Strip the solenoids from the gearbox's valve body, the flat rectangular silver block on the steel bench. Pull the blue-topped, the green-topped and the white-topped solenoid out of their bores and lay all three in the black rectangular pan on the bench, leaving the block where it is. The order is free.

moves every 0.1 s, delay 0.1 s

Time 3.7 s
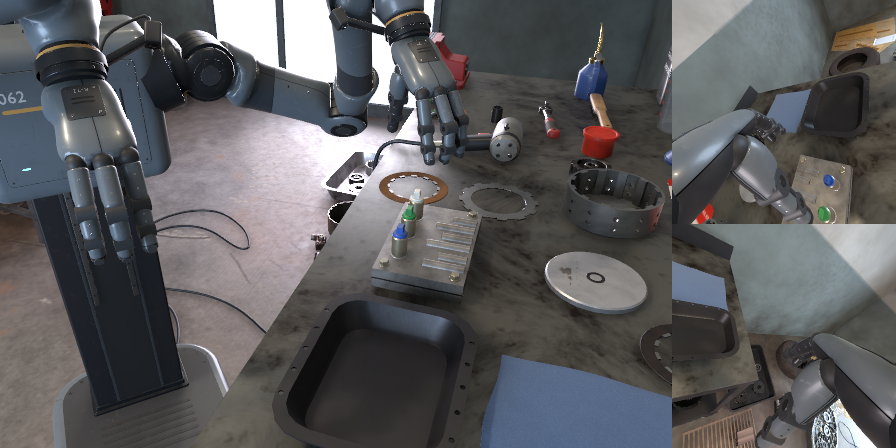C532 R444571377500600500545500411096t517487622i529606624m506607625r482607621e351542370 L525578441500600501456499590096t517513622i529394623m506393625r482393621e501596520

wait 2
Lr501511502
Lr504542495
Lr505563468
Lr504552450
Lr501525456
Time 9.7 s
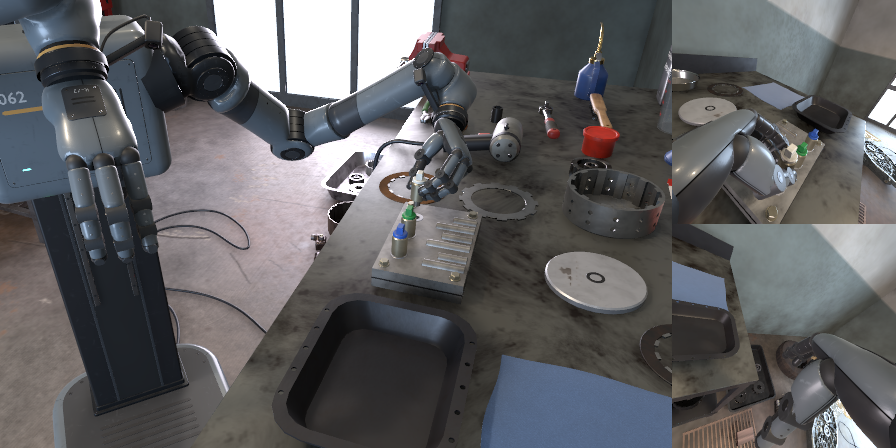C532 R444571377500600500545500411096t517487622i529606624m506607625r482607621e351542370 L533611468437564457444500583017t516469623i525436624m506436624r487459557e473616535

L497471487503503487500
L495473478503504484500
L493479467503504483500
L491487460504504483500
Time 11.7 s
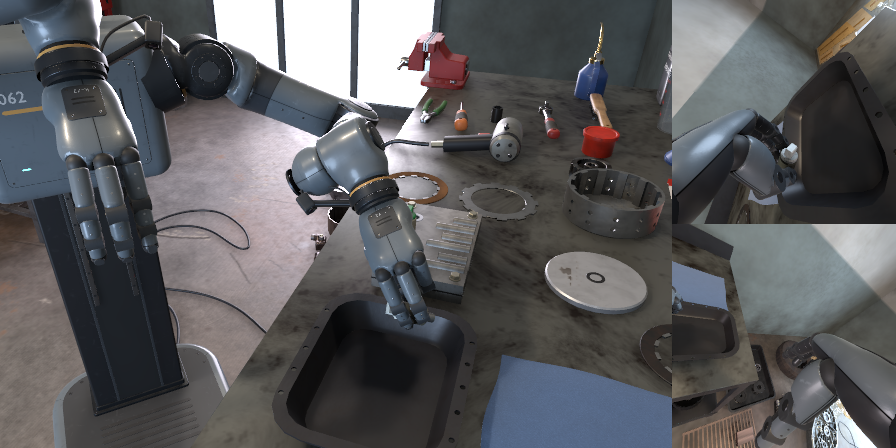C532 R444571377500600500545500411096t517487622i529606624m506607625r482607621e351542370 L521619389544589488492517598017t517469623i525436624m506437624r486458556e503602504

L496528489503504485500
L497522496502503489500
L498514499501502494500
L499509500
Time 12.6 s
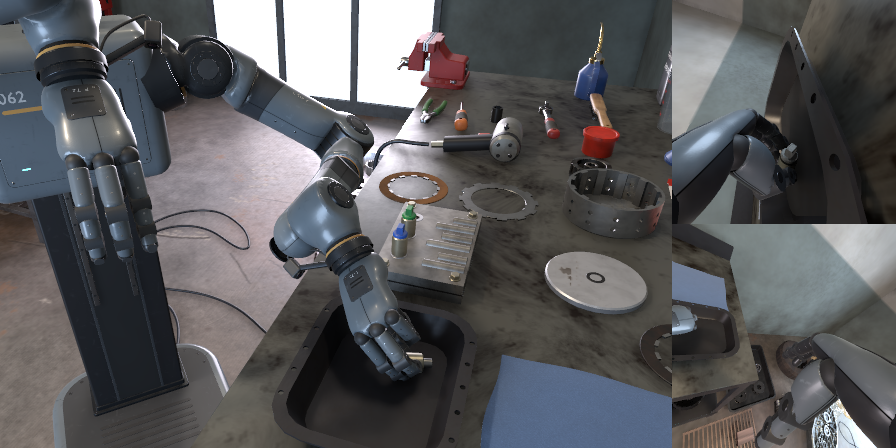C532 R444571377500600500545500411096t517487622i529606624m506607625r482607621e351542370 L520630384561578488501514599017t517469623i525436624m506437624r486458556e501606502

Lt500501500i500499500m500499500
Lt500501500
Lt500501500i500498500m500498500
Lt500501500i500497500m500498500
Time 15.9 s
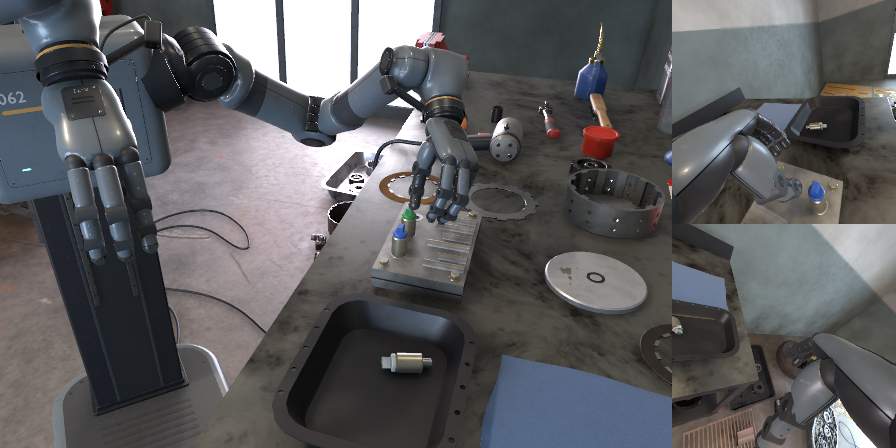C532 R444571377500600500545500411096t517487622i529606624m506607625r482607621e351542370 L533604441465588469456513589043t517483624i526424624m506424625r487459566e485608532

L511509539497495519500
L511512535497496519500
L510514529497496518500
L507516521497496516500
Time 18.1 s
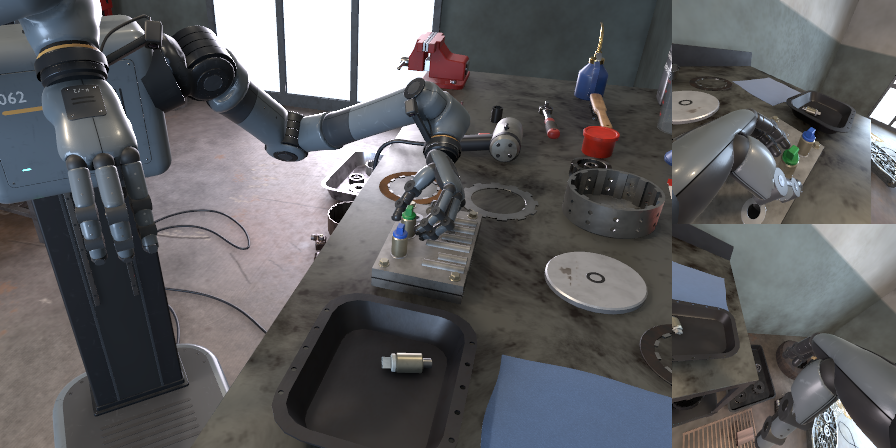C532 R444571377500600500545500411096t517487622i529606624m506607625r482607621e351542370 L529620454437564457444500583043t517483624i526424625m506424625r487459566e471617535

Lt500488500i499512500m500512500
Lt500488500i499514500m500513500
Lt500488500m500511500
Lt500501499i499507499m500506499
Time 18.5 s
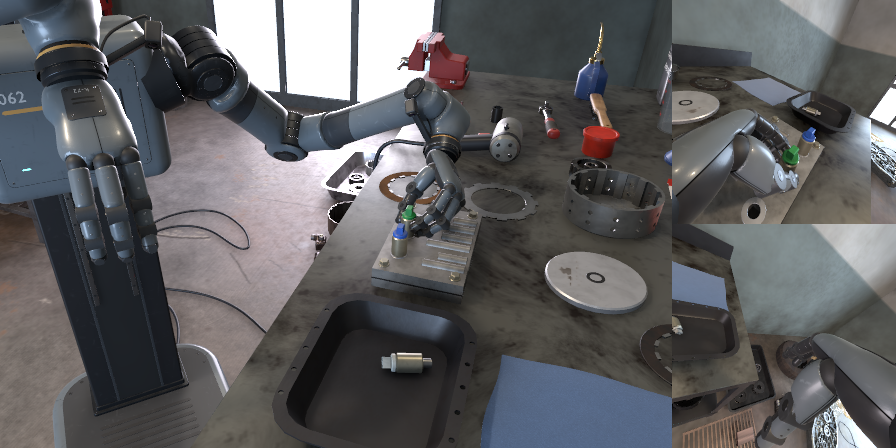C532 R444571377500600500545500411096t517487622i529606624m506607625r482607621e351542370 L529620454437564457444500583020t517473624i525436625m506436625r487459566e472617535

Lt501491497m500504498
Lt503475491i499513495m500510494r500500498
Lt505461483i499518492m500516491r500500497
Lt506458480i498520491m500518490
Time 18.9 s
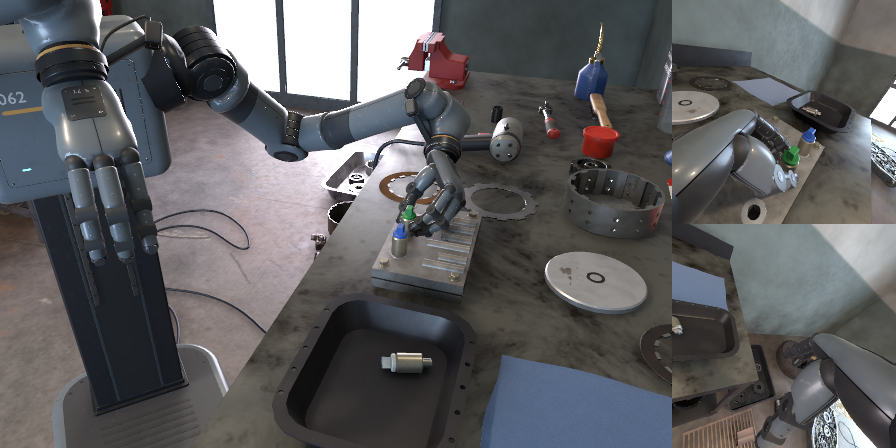C532 R444571377500600500545500411096t517487622i529606624m506607625r482607621e351542370 L529620454437564457444500583018t516472624i525438625m506438624r487459565e472617535

L500499500t506458480i498522491m500519490r500500497
L500496500t506459480r500500497
L500491500
L500486500r500500497
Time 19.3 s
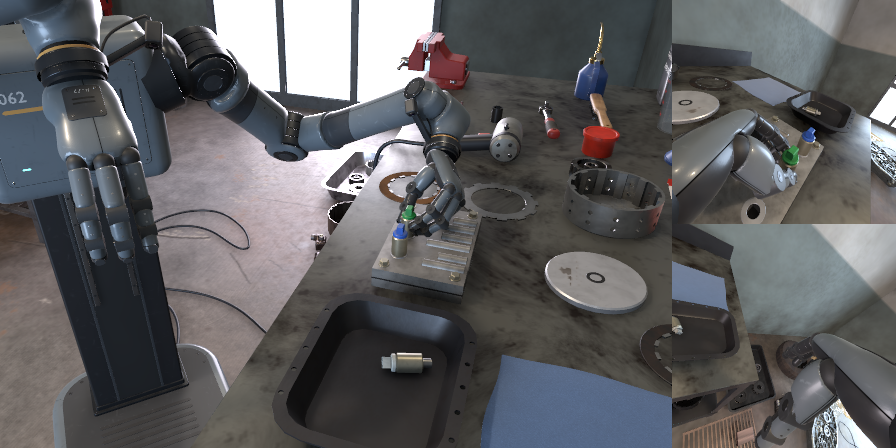C532 R444571377500600500545500411096t517487622i529606624m506607625r482607621e351542370 L529620454437564457444499583017t516471623i525437625m506438624r487459561e472617535

L499484501
L499484501
L500484500r500499498
L500490499
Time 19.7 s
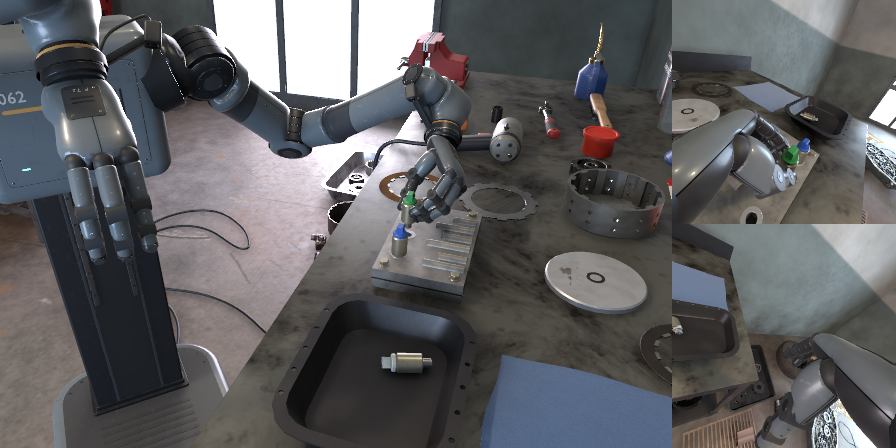C532 R444571377500600500545500411096t517487622i529606624m506607625r482607621e351542370 L529612454437565457444500583017t516471623i525437625m506438624r487459559e474615535

L500496500
Lt507460481r500499499
hold
L500498500500501500500
L499488498500502497500
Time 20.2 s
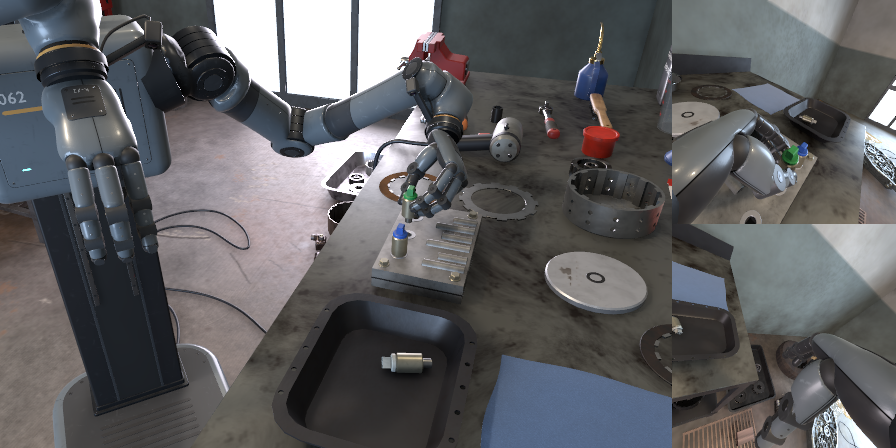C532 R444571377500600500545500411096t517487622i529606624m506607625r482607621e351542370 L529611454437564457444500583017t516471623i525437625m506438624r487458557e474615535

L498477495501503492500
L495473489501504488500
L492475482501506485500
L489480474501506483500
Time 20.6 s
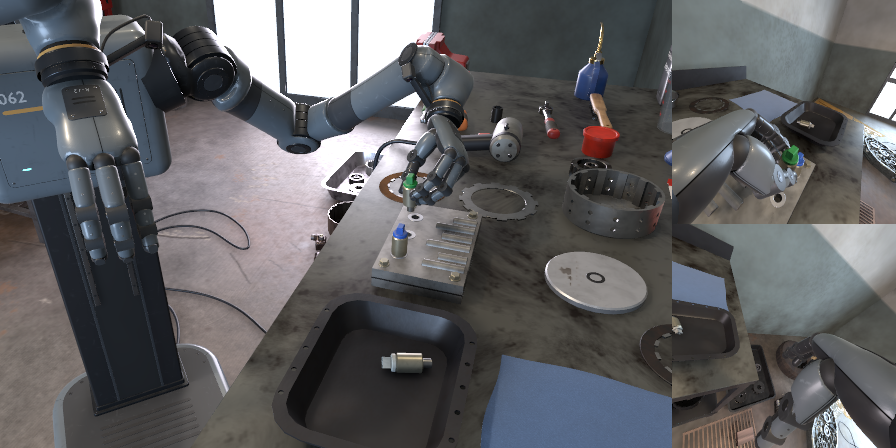C532 R444571377500600500545500411096t517487622i529606624m506607625r482607621e351542370 L528604451442571461448505585017t516471623i525437625m506438624r486458557e478613535

L487486467501506483500
L486492464501507483500
L486497462501507483500
L486501462500506483500
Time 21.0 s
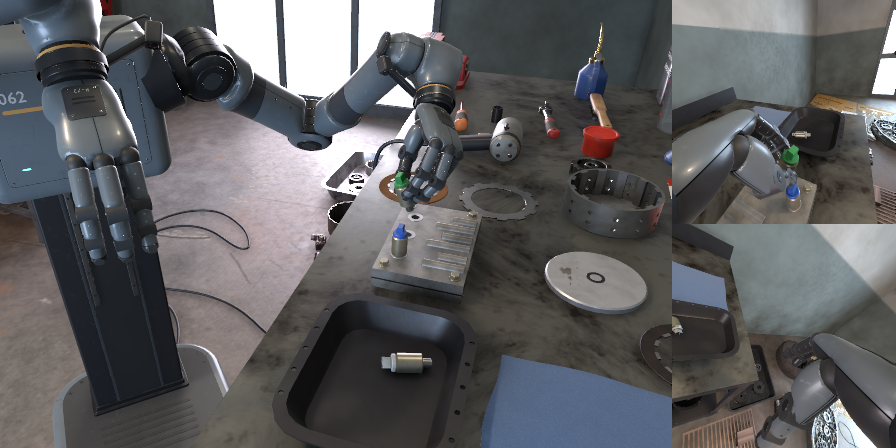C532 R444571377500600500545500411096t517487622i529606624m506607625r482607621e351542370 L523598438459585468460515590017t516471623i525437625m506438624r486458557e485609532

L486503463500506484500
L486505463501506483500
L486507464501506483500
L485508464500506483500
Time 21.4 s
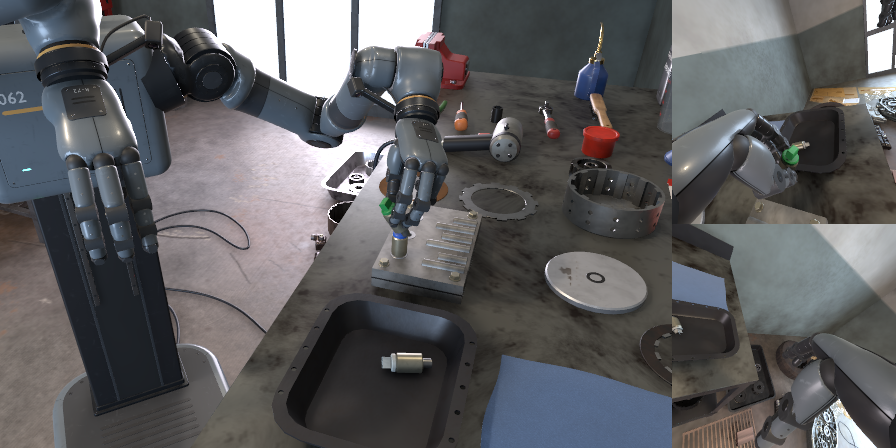C532 R444571377500600500545500411096t517487622i529606624m506607625r482607621e351542370 L518599421479594473473521594017t516471623i525437625m506438624r486458557e491606527

L485509464500506483500
L486510464500506483500
L487512465500506483500
L487514465501506483500t508461481m500519491
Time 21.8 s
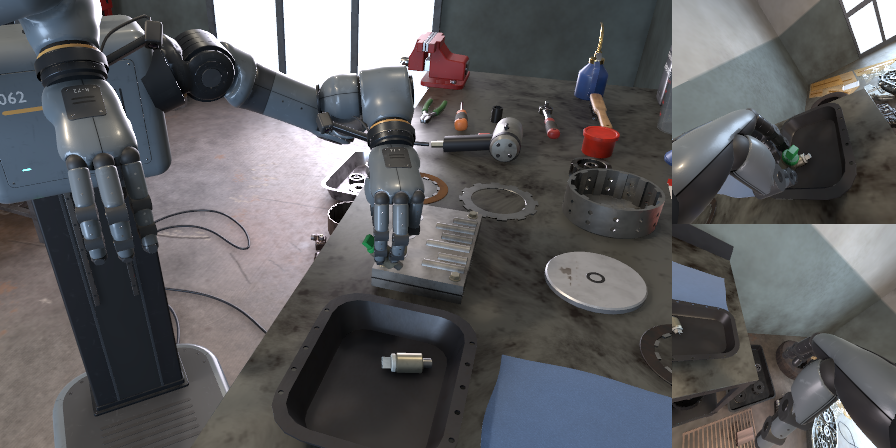C532 R444571377500600500545500411096t517487622i529606624m506607625r482607621e351542370 L513604405501597475489525596017t516471623i525437625m506438624r486458557e498601520

L487516466501507483500
L487517467500507483500
L487519468500506483500
L488523470501506483500
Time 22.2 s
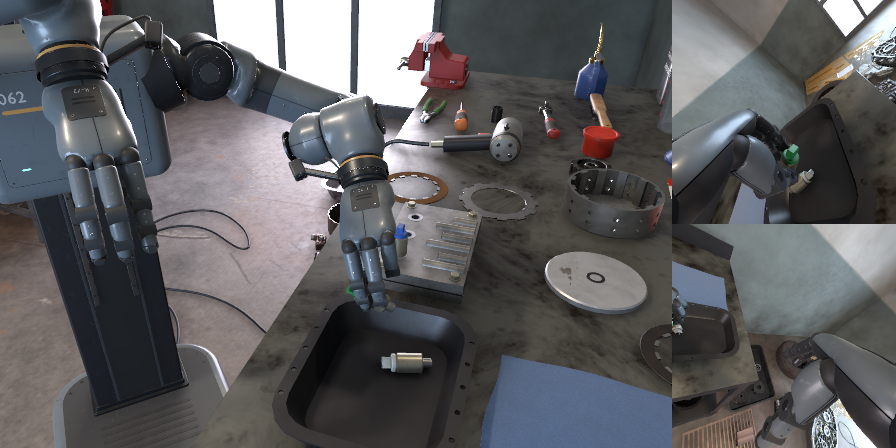C532 R444571377500600500545500411096t517487622i529606624m506607625r482607621e351542370 L508610390523594476505523597016t518471623i525437625m506439624r486458557e504598510

L489527472501507483500
L491528479500507484500t505462482m500517491
L492528485500506484500
L495525492500505486500
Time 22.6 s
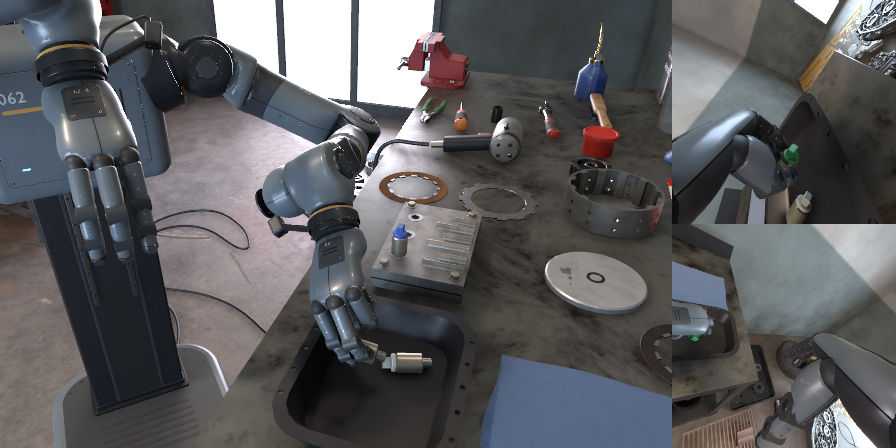C532 R444571377500600500545500411096t517487622i529606624m506607625r482607621e351542370 L504622378546585474522518596016t518471623i525437625m506439624r486458557e503604499

L497521497501505489500
L498515499501503494500
L499508500
L500504500
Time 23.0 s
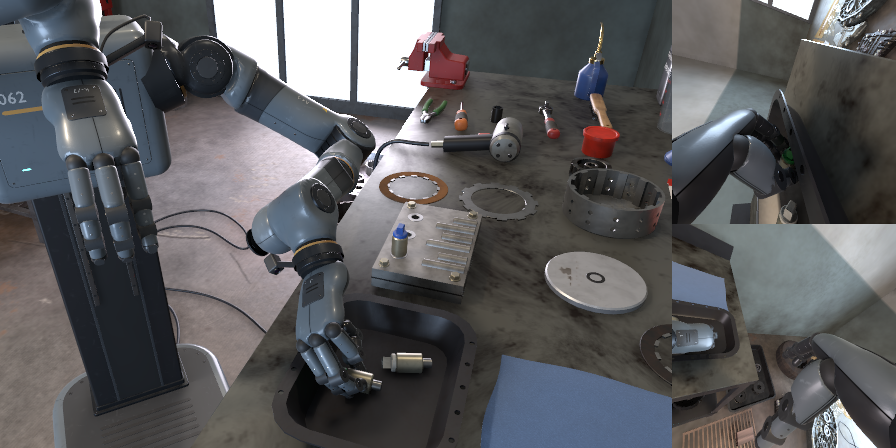C532 R444571377500600500545500411096t517487622i529606624m506607625r482607621e351542370 L503630376556578472529513595016t518471623i525437625m506439624r486458557e501606498

hold
hold
hold
Lt502479493i499512496m500509496
Lt500499500i500501500m500501500
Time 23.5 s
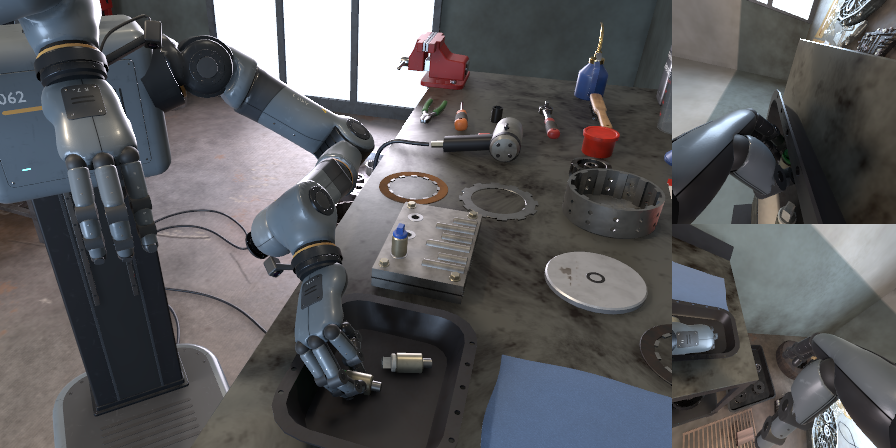C532 R444571377500600500545500411096t517487622i529606624m506607625r482607621e351542370 L503630376556578472529513595016t518471623i525437625m506439624r486458557e501607498

Lt500501500i500499500m500499500
Lt500501500i500498500m500498500
Lt501501500i500498500m500498500
Lt501502500i500497500m500498500
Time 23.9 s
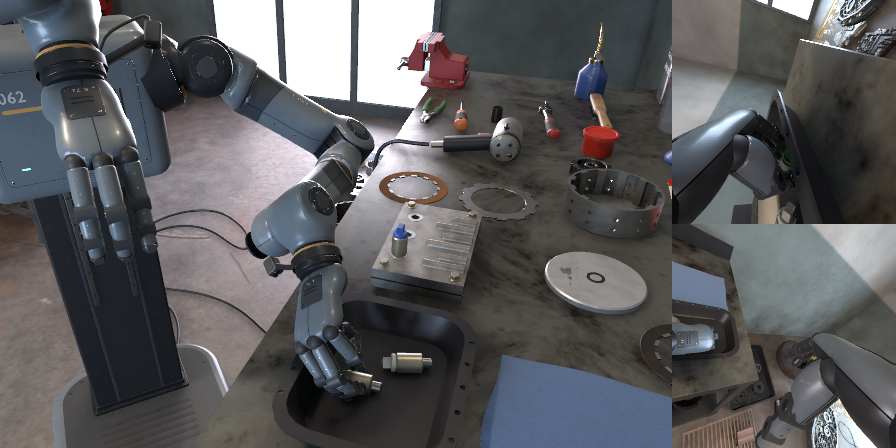C532 R444571377500600500545500411096t517487622i529606624m506607625r482607621e351542370 L503630376556578472529513595021t517473624i525436625m506437625r486458557e501607498

Lt501507500i501491500m500491500r500501504
Lt501509500i501489500m500491500r500501505
Lt501509500i501490499r500501505
Lt501508500i500498499m500498500r500501505
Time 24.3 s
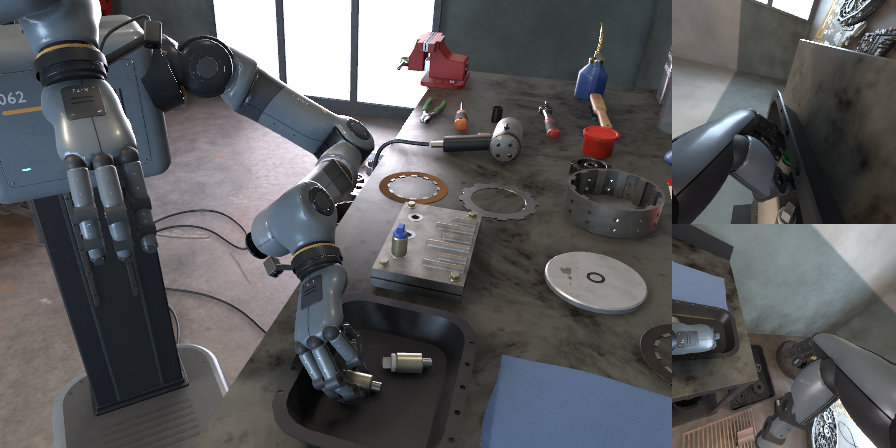C532 R444571377500600500545500411096t517487622i529606624m506607625r482607621e351542370 L503630376556578472529513595034t516477623i526426625m506428625r487459561e501607498

Li500502500r500501505
hold
R500500500 Lt502504501i500502500
Lt503503501
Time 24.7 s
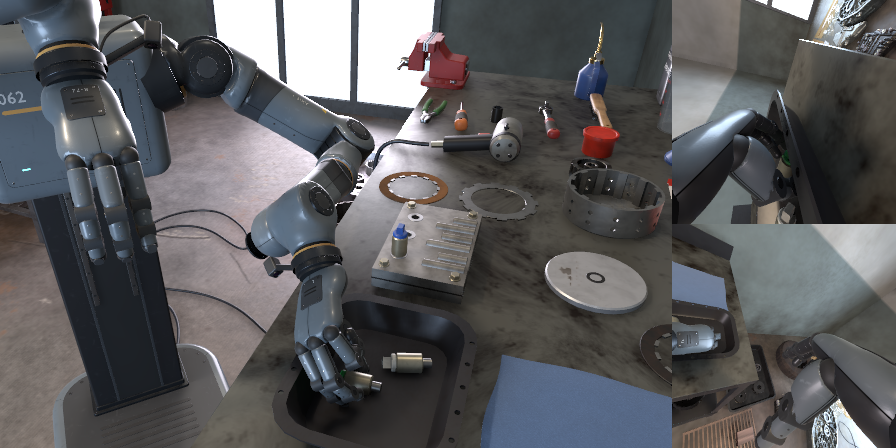C532 R444571377500600500545500411096t517487622i529606624m506607625r482607621e351542370 L503630376556578472529513595037t516481623i526427625m506427625r487460566e501607498

hold
Lt503502501
Lt503502501
L501499501500499502500t503506501i500496500m500496500
L501493501500498504500t503507501
L502484502499497508500
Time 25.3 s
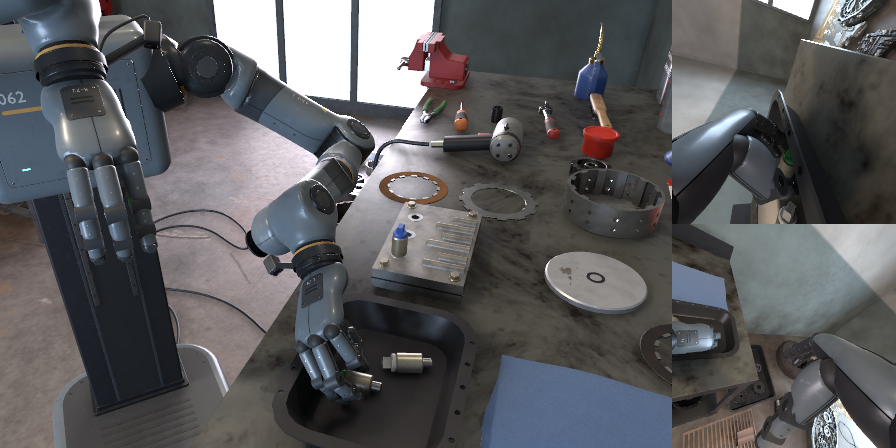C532 R444571377500600500545500411096t517487622i529606624m506607625r482607621e350542370 L503629376555579472528514595041t518483624i526425624m506425625r487460566e501606498

L504475504499495513500t500501500
L506471509499494516500t498497499
L508470515499493517500
L510472521499493517500
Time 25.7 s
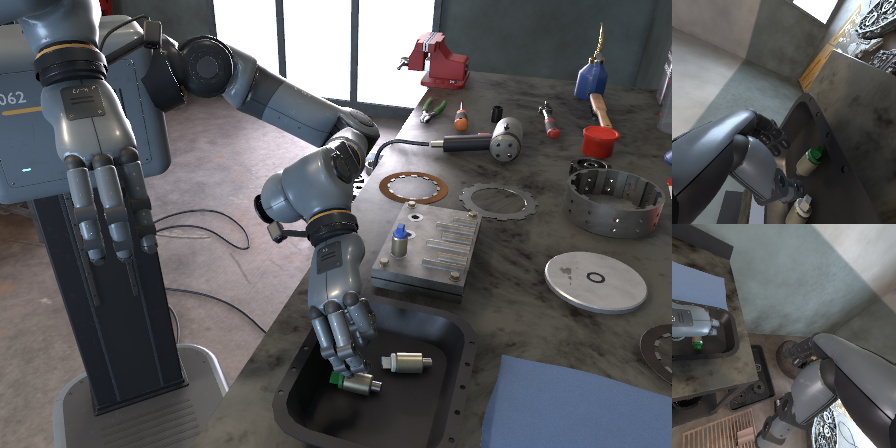C532 R444571377500600500545500411096t517487622i529606624m506607625r482607621e350542370 L505619379540588474518520596045t518485624i526423624m506423625r487460566e504603499

L512475525499494517500
L513479527499494517500
L514482529499493517500
L516486531499493516500
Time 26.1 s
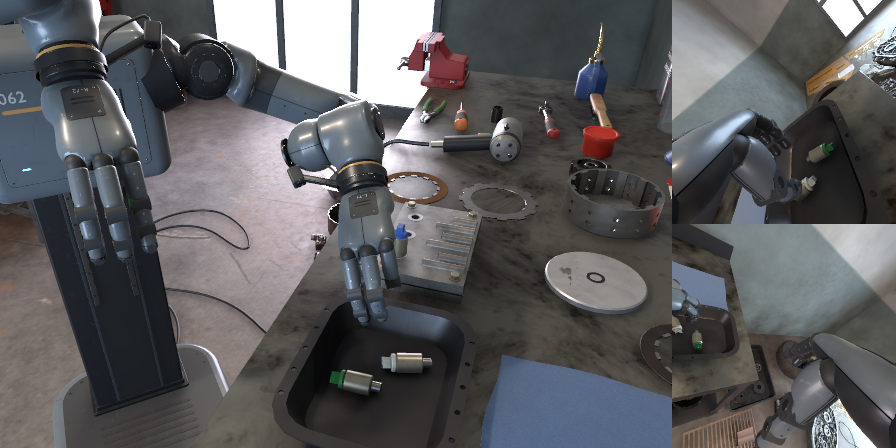C532 R444571377500600500545500411096t517487622i529606624m506607625r482607621e350542370 L510608392516596475500525597043t517483623i526423624m506423625r487460566e504597512

L516489532499494516500
L516491532500494517500
L516492532500493517500
L516495532499493517500
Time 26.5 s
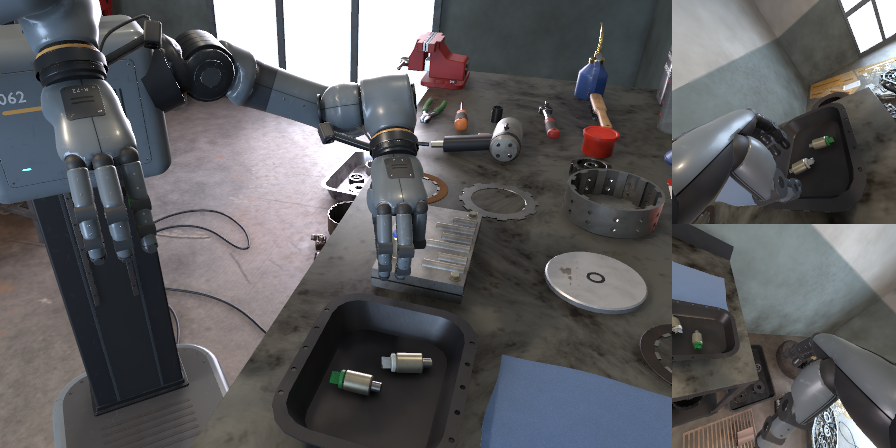C532 R444571377500600500545500411096t517487622i529606624m506607625r482607621e350542370 L516603406494596474484525596043t517483623i526423624m506423625r487460566e498599522

L517496533499493517500
L517498534500494517500
L517500534500494517500
L516501533499494517500
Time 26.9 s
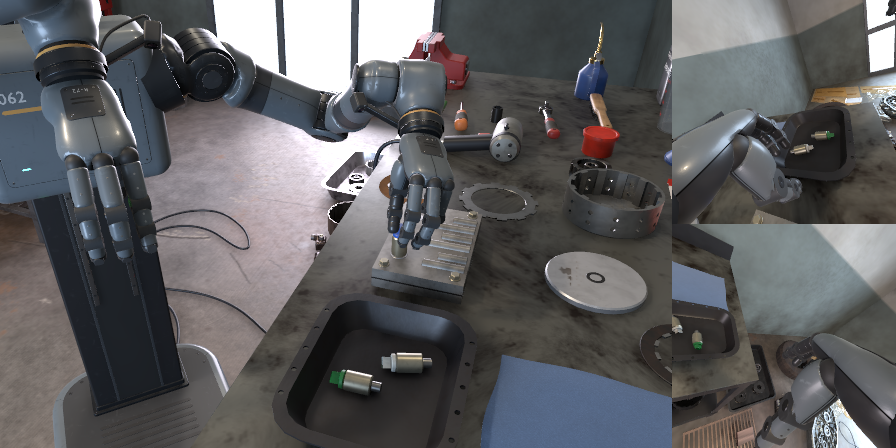C532 R444571377500600500545500411096t517487622i529606624m506607625r482607621e350542370 L521602419475592471471522593043t517483623i526423624m506423625r487460566e493603527

L516503534499493517500
L517506534500493517500
L516508533500494517500
L515511530499494517500
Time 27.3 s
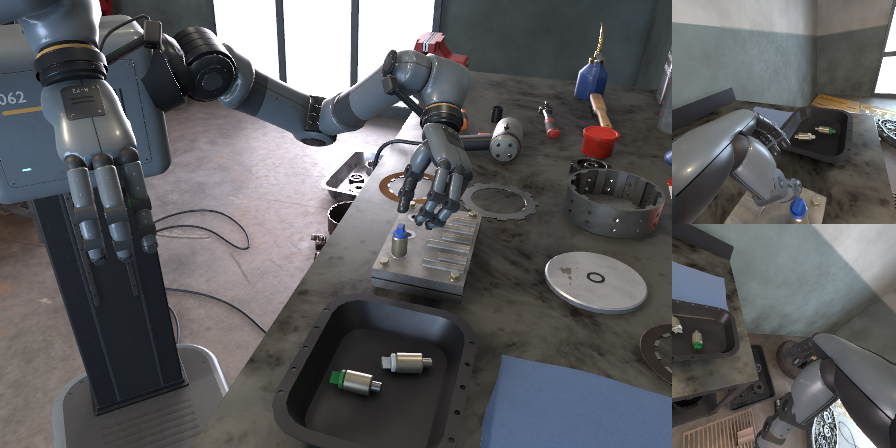C532 R444571377500600500545500411096t517487622i529606624m506607625r482607621e350542370 L528604436453581465455513588043t517483623i526423624m506423625r487460566e486608532

L513515526499494517500
L510517520500494516500
L507517514500495515500
L504513508500496511500
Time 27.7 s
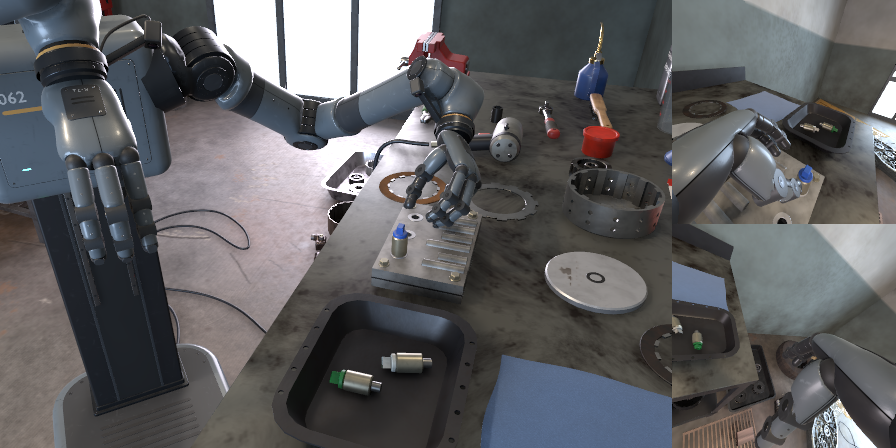C532 R444571377500600500545500411096t517487622i529606624m506607625r482607621e350542370 L532609444440569459446503584043t517483623i526423624m506423625r487460566e482610534

L501506503
hold
hold
hold
L492508494
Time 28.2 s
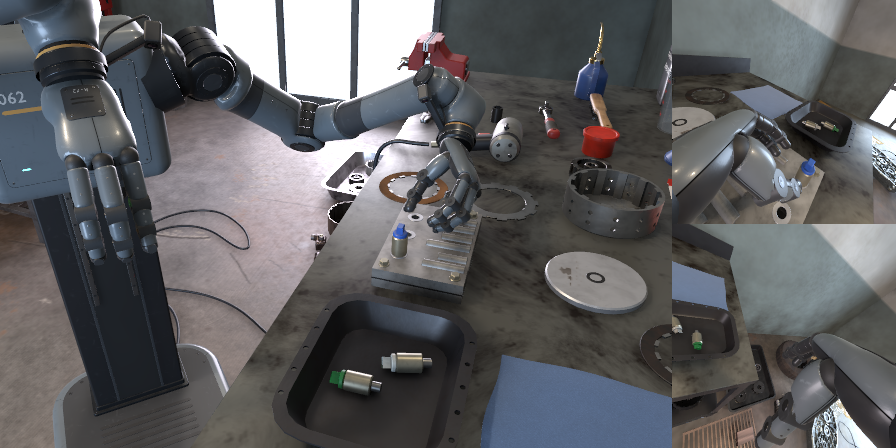C532 R444571377500600500545500411096t517487622i529606624m506607625r482607621e350542370 L532611446437565457444499583043t517483623i526423624m506423625r487460566e481611534

L484516488
L483518488
L485515490
L488511493
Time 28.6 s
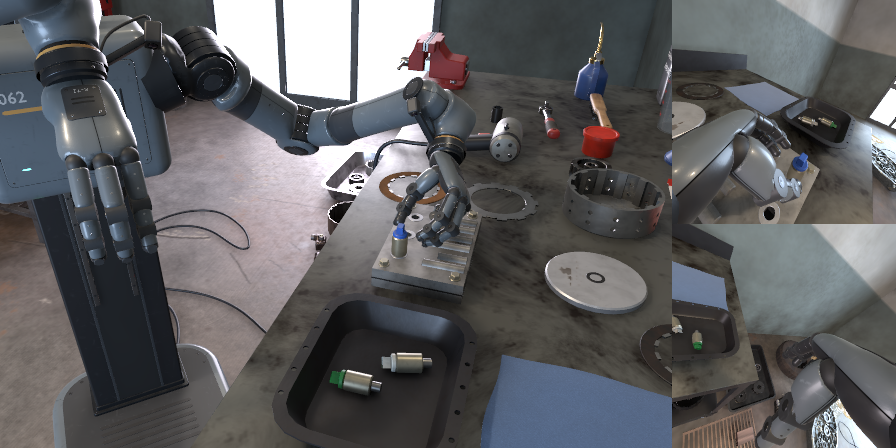C532 R444571377500600500545500411096t517487622i529606624m506607625r482607621e350542370 L526618441437565458444499583043t517483623i526423624m506423625r487460566e476615534

L492507495
L496504497
hold
hold
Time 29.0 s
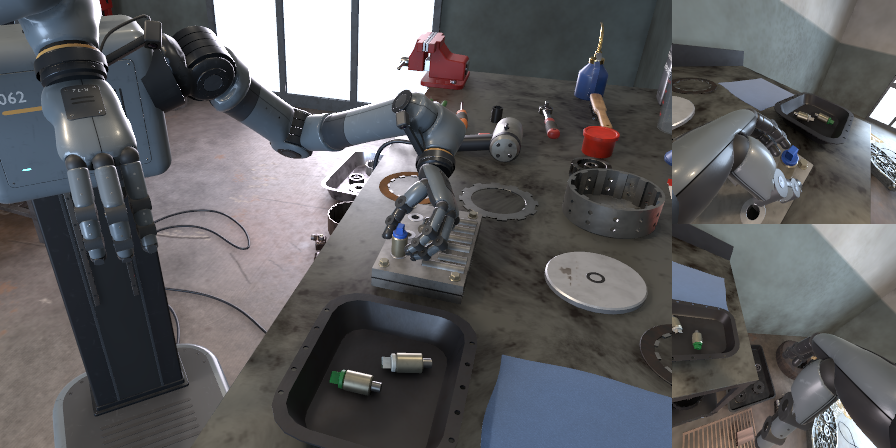C532 R444571377500600500545500411096t517487622i529606624m506607625r482607621e350542370 L524621439437565458444500583043t517483623i526423624m506423625r487460566e475616534

hold
Lt500495500i500505500m500506500
Lt500489500i499511500m500511500
Lt500489500i499511500m500512500
Lt500489500i499511500m500513500
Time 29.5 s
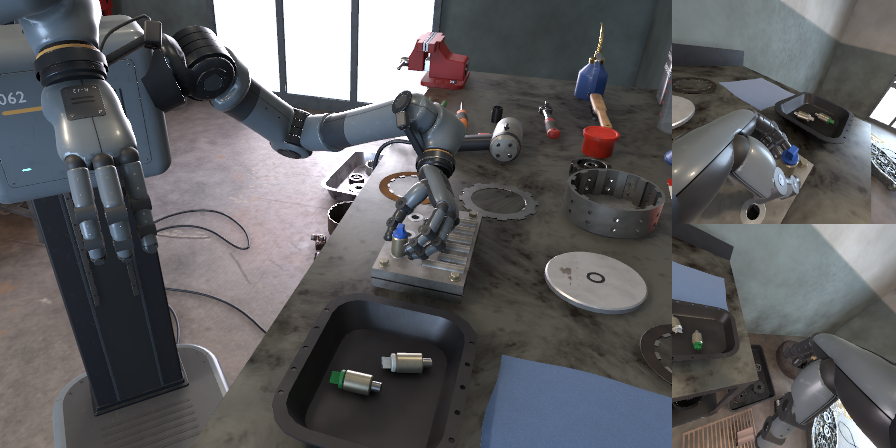C532 R444571377500600500545500411096t517487622i529606624m506607625r482607621e350542370 L524621439437565458444500583026t517475623i525432625m506433625r487460566e475616534

Lt500490500i499510500m500506500
Lt500503500i500505500m500501500
L500500500t501493497i500503498m500505497
R500500500 Lt503477492i499510496m500513494r500500498
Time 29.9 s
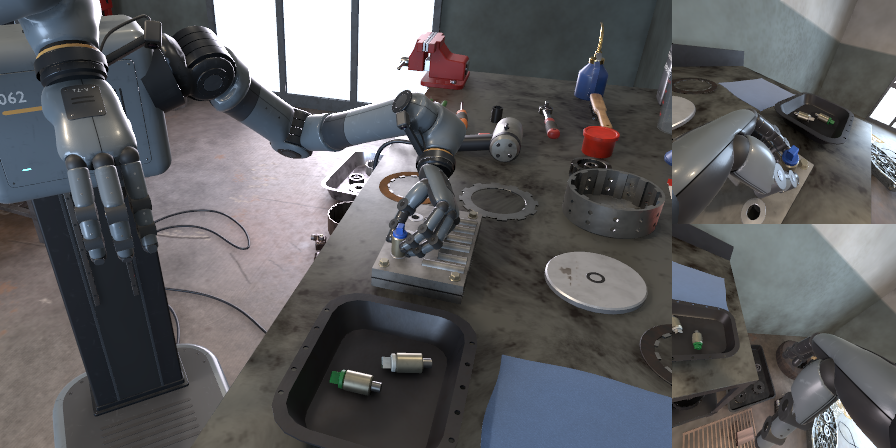C532 R444571377500600500545500411096t517487622i529606624m506607625r482607621e350542370 L524620439437565457444500583021t517474624i525437625m506437625r487460566e475616534

Lt505462484i499517493m500519491r500500497
Lt505460481i498519492m500519490
L500497500t505460481i498520492m500520490r500500497
L500494500r500500497
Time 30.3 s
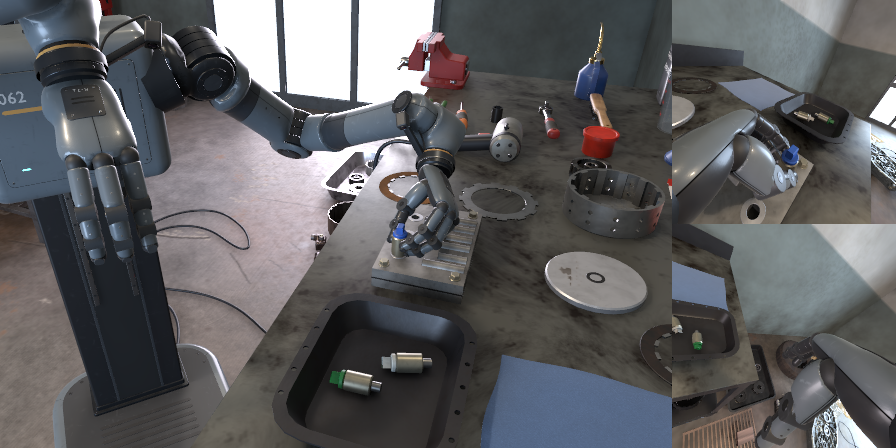C532 R444571377500600500545500411096t517487622i529606624m506607625r482607621e350542370 L524621439437565458444500583017t516471623i525438624m506438624r487460564e475616534

L500489500
L500483500499500500500r500500497
L499483500
L500483500
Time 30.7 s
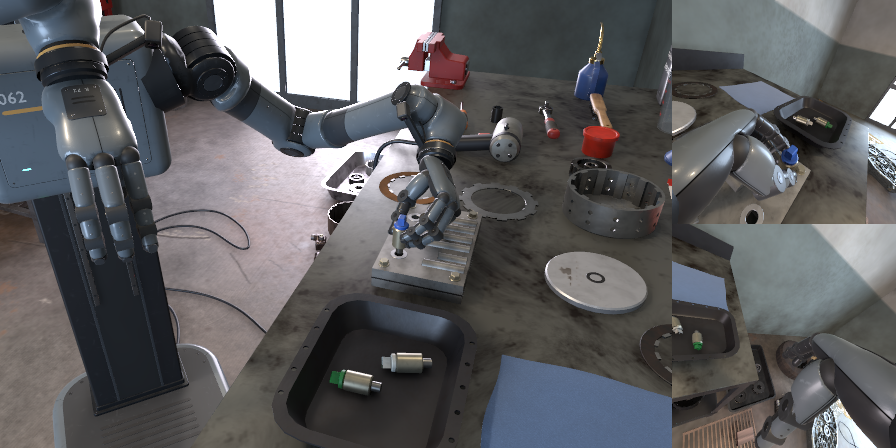C532 R444571377500600500545500411096t517487622i529606624m506607625r482607621e351542370 L524616439437565457444500583017t516471623i525438624m506438625r487460560e476615535

L500488500t507461482r500499498
L500494500
hold
Lr500499499
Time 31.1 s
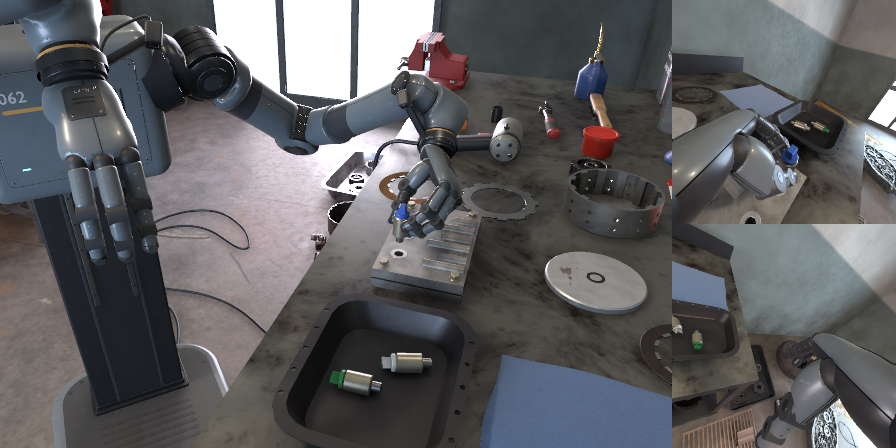C532 R444571377500600500545500411096t517487622i529606624m506607625r482607621e351542370 L524611439437565457444500583017t516471623i525437624m506438624r487459558e478614534

hold
L499498495500502497500
L497495486499504492500
L496493479499506487500
L496493475499508484500
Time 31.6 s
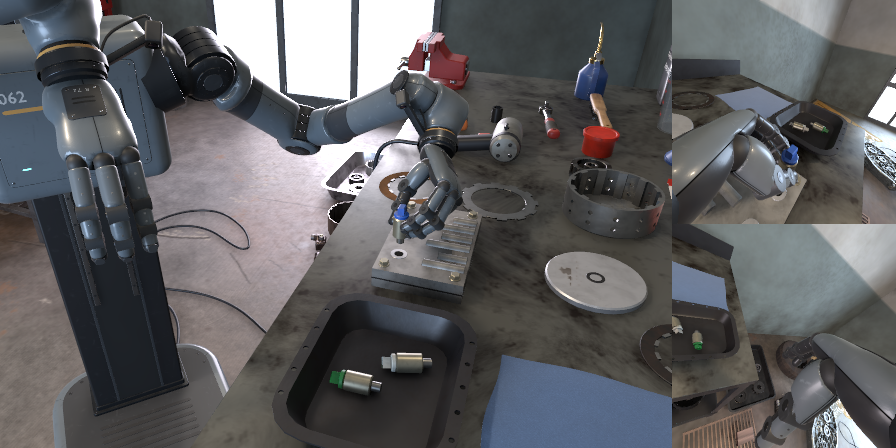C532 R444571377500600500545500411096t517487622i529606624m506607625r482607621e351542370 L523611436439568459447503584017t517471623i525437624m506438624r487458557e479613533

L495493473498509483500
L494494470498509483500
L494495468499508483500
L495496468499508483500
